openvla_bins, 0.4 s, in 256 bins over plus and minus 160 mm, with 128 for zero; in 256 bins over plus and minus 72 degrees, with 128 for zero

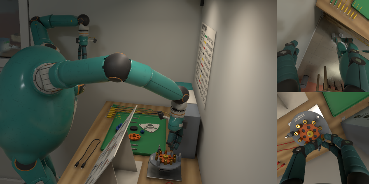R 146 225 1223, -6 91 41, 54 -31 78, 1, tips 0 -10 145, 12 11 147, -12 4 145. L -336 -196 1787, -7 95 31, 34 32 -89, 126, tips 0 75 145, 12 -74 147, -12 -74 147. Base. Camera 691, 7 -95 -31

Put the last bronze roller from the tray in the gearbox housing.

126 143 131 128 129 128 0 128 128 128 128 128 128 128 128 128 128 128 128 128 128 128 255 128 128 128 128 128 128 128 128 128 128 128 128
